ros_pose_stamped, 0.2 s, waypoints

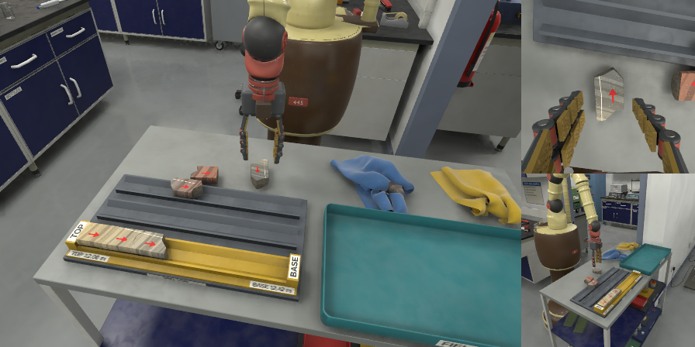R 488 -75 90, -1 0 -100, 18 -98 0, 63. Base. Camera 1110 5 583, -74 -9 -67, -15 99 3
pose: {position: {x: 0.4883, y: -0.0748, z: 0.0902}, orientation: {x: -0.996, y: -0.090, z: 0.003, w: 0.000}}
gripper: {position: 0.0627}
base: {forward: 0.0000, left: 0.0000, turn_left: 0.000}

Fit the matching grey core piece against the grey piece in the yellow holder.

pose: {position: {x: 0.4896, y: -0.0755, z: 0.0636}, orientation: {x: -0.996, y: -0.090, z: 0.002, w: 0.000}}
base: {forward: 0.0001, left: -0.0001, turn_left: 0.000}
